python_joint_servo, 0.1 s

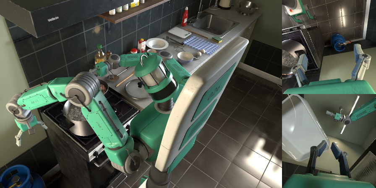R joints 91 29 94 88 -10 -31 5, 560 53 364, 0 100 -4, -10 4 99, 15. L joints 156 4 -26 98 8 -59 -30, 467 477 294, 0 0 -100, 0 100 0, 116. Torso joints 402. Base. Camera -354 695 1215, 46 -59 -67, -76 -65 4
right.servo_j([1.586, 0.499, 1.635, 1.528, -0.181, -0.548, 0.096])
right.gripper.move(0.015)
left.servo_j([2.714, 0.072, -0.456, 1.703, 0.147, -1.025, -0.522])
left.gripper.move(0.116)
torso.move(0.402)
base.move(0.000, 0.000, 0.000)

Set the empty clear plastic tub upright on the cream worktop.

right.servo_j([1.747, 0.492, 1.506, 1.518, -0.261, -0.591, 0.256])
right.gripper.move(0.000)
left.servo_j([2.716, 0.072, -0.457, 1.702, 0.147, -1.028, -0.522])
torso.move(0.401)
